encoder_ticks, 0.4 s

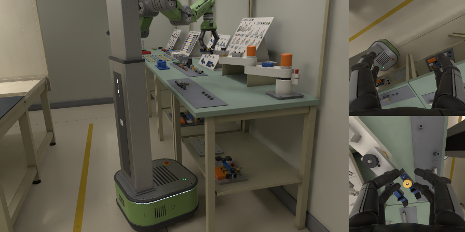R joints -29 -34 87 57 114 151 -14, 387 -39 1026, -3 -8 -100, -93 35 0, 31, tips 18 -23 147, 18 24 146, -18 23 146, -18 -23 146. L joints 100 -20 50 87 105 165 -128, 22 539 992, 0 0 -100, 68 73 0, 126, tips 18 74 147, 18 -74 147, -18 -74 147, -18 74 147. Torso joints 831. Base. Camera -643 -1604 1196, 42 85 -30, 89 -46 -4
1713,1662,3038,2697,3344,3768,1890,31,18,-23,147,18,24,146,-18,23,146,-18,-23,146,3185,1825,2620,3043,3242,3925,588,126,18,74,147,18,-74,147,-18,-74,147,-18,74,147,831,0,0,2048

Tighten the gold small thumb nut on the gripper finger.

1711,1652,3032,2723,3395,3680,1346,31,18,-23,147,18,24,146,-18,23,146,-18,-23,146,3185,1819,2632,3037,3242,3926,587,126,18,74,147,18,-74,147,-18,-74,147,-18,74,147,829,0,0,2048
